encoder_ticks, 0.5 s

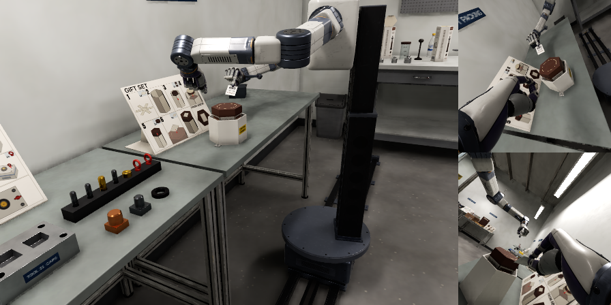R joints 41 43 -67 96 -13 40 67, 470 4 1027, 7 86 -50, 4 50 87, 0, tips 15 38 124, 17 49 125, 6 45 64, -10 42 58, -21 41 52. L joints 57 75 -55 79 -53 82 98, 495 426 1065, 3 -17 -99, -18 97 -17, 0, tips 33 -78 94, 29 -109 121, 5 -40 64, -10 -38 59, -22 -37 55. Torso joints 786. Base. Camera 114 1513 1327, 23 -89 -39, -97 -23 -5
2519,2537,1283,3142,1904,2502,2809,0,15,38,124,17,49,125,6,45,64,-10,42,58,-21,41,52,2693,2899,1421,2941,1450,2983,3168,0,33,-78,94,29,-109,121,5,-40,64,-10,-38,59,-22,-37,55,786,0,0,2048

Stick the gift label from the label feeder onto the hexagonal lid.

2633,2304,1188,2959,1856,2581,2871,0,18,47,121,18,44,124,6,45,64,-10,42,58,-21,41,52,2593,2982,1393,3191,1463,2753,3254,0,33,-78,94,29,-110,121,5,-40,64,-10,-38,59,-22,-37,54,786,0,0,2048
